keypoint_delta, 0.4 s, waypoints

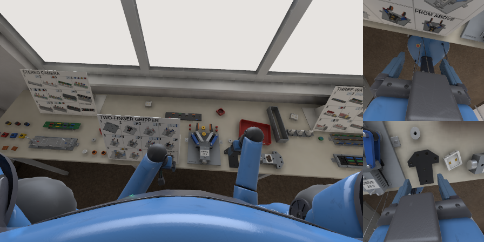R 307 800 274, 0 100 0, 100 0 -4, 70. L -92 775 187, 0 100 0, 100 0 -7, 94. Base. Camera 886, 0 86 52, 100 0 0

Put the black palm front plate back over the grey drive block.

R503572500502501502502500499 L500500500 B500500500
